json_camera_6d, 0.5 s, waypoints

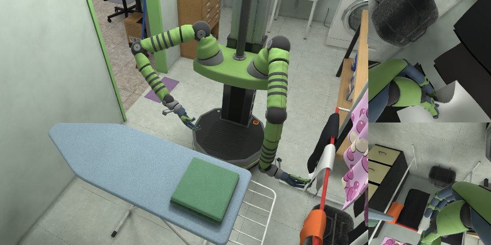R 66 3 1530, 58 22 -78, 42 74 52, 50, tips 15 9 146, 23 73 144, 6 73 144. L 692 327 1460, 68 -5 -73, -49 -78 -40, 0, tips 15 -32 146, 23 -46 145, 6 -45 145. Camera 1969, -5 -68 -73
{"right": {"position": [0.066, 0.003, 1.530], "rotation": [-0.693, 0.635, -0.342, 0.422, 0.742, 0.522], "gripper": 0.050, "thumb": [0.015, 0.009, 0.146], "index": [0.023, 0.073, 0.144], "middle": [0.006, 0.073, 0.144]}, "left": {"position": [0.692, 0.327, 1.460], "rotation": [0.548, -0.630, 0.550, -0.486, -0.775, -0.404], "gripper": 0.000, "thumb": [0.015, -0.032, 0.146], "index": [0.023, -0.046, 0.145], "middle": [0.006, -0.045, 0.145]}}

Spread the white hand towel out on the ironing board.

{"right": {"position": [0.066, 0.003, 1.530], "rotation": [-0.693, 0.635, -0.342, 0.422, 0.742, 0.521], "gripper": 0.050, "thumb": [0.015, 0.008, 0.146], "index": [0.023, 0.073, 0.144], "middle": [0.006, 0.074, 0.144]}, "left": {"position": [0.692, 0.327, 1.460], "rotation": [0.548, -0.630, 0.550, -0.486, -0.775, -0.404], "gripper": 0.000, "thumb": [0.016, -0.046, 0.145], "index": [0.021, -0.037, 0.140], "middle": [0.006, -0.040, 0.142]}}
